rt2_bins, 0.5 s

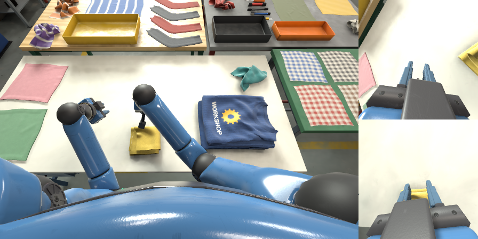R 491 146 911, 31 13 -94, 9 -99 -11, 42. L 488 348 929, 59 1 -81, -66 -58 -48, 29. Base. Head 0 62. Camera 96 -1 1562, 47 0 -88, 0 -100 0

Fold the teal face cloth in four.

0 132 113 134 124 128 130 142 128 128 128 128 128 128 176 128 128 128 128 128
